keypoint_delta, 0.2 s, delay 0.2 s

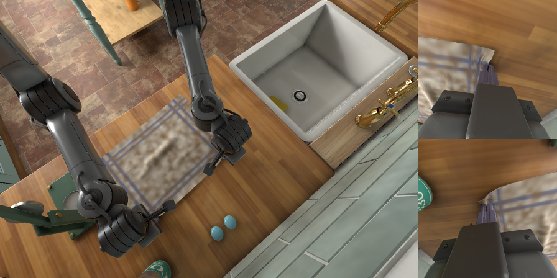R -188 625 -45, -2 100 2, -67 -3 74, 2. L 36 623 158, -2 100 2, 67 3 -74, 3. Base. Camera 1549, -3 95 32, 100 3 0

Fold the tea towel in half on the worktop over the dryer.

R498504501498500504504500497 L499497502518502480482500520 B500500500
